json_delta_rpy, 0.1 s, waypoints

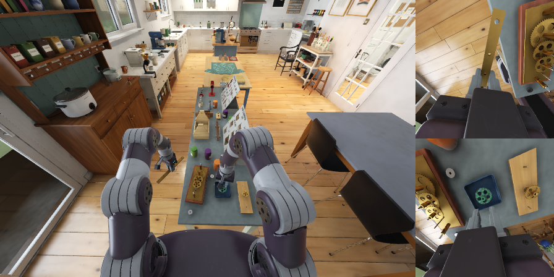R 418 -91 118, 0 1 -100, -22 -98 -1, 23. L 518 232 123, 0 0 -100, -55 -83 0, 18. Base. Camera 26 1 868, 72 0 -70, 0 -100 0

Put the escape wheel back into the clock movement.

{"right": {"position": {"x": -6.9, "y": -35.9, "z": -2.7}, "rotation": {"roll": -0.3, "pitch": 0.0, "yaw": 0.0}}, "left": {"position": {"x": -0.1, "y": -0.6, "z": 0.9}, "grip": 0.07}, "base": {"forward": 0.2, "left": -0.5, "turn_left": 0.0}}
